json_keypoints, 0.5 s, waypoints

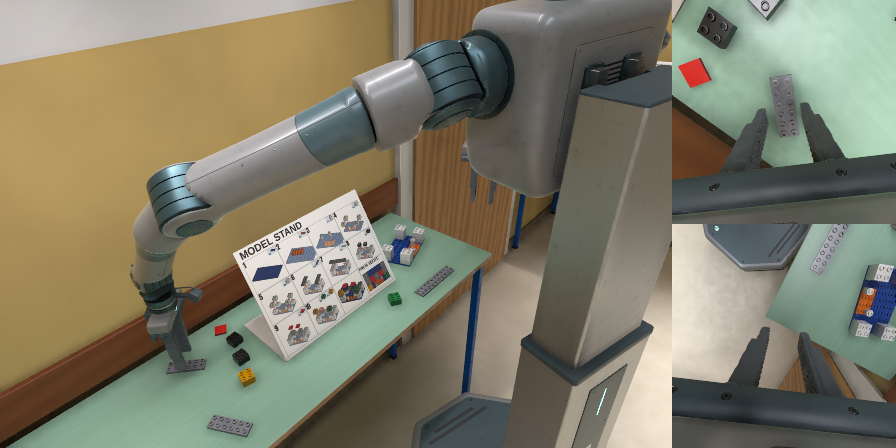R 362 -199 209, 0 0 -100, 83 56 0, 39. L 436 711 39, 0 0 -100, -90 43 0, 45. Base. Camera -449 701 853, 76 -39 -52, -49 -87 -8
{"right": {"points": [361.6, -199.3, 328.8, 337.1, -216.1, 208.8, 386.4, -182.7, 208.8]}, "left": {"points": [436.8, 711.2, 159.1, 406.9, 725.0, 39.1, 465.9, 696.8, 39.0]}, "base": [0.0, 0.0, 0.000]}

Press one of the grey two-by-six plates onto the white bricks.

{"right": {"points": [361.7, -199.5, 328.7, 337.4, -215.9, 208.7, 386.1, -182.9, 208.8]}, "left": {"points": [434.7, 712.8, 131.6, 404.7, 726.5, 11.6, 464.0, 698.7, 11.5]}, "base": [0.1, -0.1, 0.000]}
